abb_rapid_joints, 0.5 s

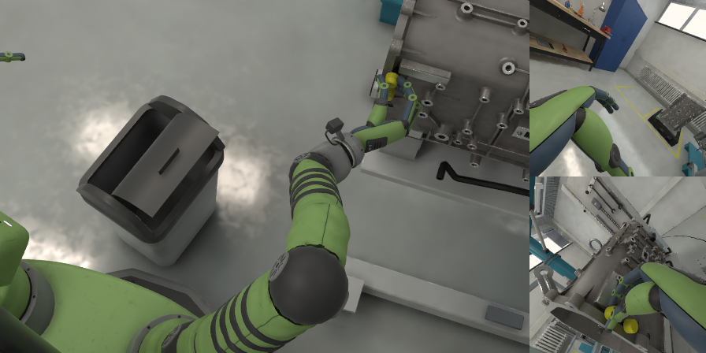R joints 16 7 7 136 29 -58 48, 634 -412 971, 97 10 -21, 10 -99 0, 20, tips 15 19 147, 25 55 144, 5 54 144. L joints 16 15 -14 142 -11 -52 61, 571 405 805, 79 -39 -47, -43 -90 2, 118, tips 15 27 141, 23 -110 144, 6 -110 144. Torso joints 280. Camera -130 -413 2358, 35 11 -93, 31 -95 0
T_ROB_R: MoveAbsJ [16.2,7.0,7.4,135.6,29.0,-57.9,47.8], vmax, fine, tool0;
T_ROB_R: g_MoveTo 20.4;
T_ROB_R: Set_thumb [14.6,19.4,147.1];
T_ROB_R: Set_index [24.8,55.4,143.9];
T_ROB_R: Set_middle [5.4,54.3,143.8];
T_ROB_L: MoveAbsJ [16.0,15.4,-14.2,142.4,-11.3,-51.8,60.9], vmax, fine, tool0;
T_ROB_L: g_MoveTo 118.1;
T_ROB_L: Set_thumb [15.1,27.5,140.9];
T_ROB_L: Set_index [23.2,-110.2,143.8];
T_ROB_L: Set_middle [6.1,-110.3,143.7];
Set_torso [279.7];

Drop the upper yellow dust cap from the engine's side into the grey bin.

T_ROB_R: MoveAbsJ [16.7,4.8,7.0,138.5,27.7,-58.0,48.9], vmax, fine, tool0;
T_ROB_R: g_MoveTo 3.2;
T_ROB_R: Set_thumb [16.7,46.5,145.9];
T_ROB_R: Set_index [20.4,36.9,135.9];
T_ROB_R: Set_middle [5.3,44.8,138.9];
T_ROB_L: MoveAbsJ [16.0,15.4,-14.2,142.5,-11.3,-51.8,60.9], vmax, fine, tool0;
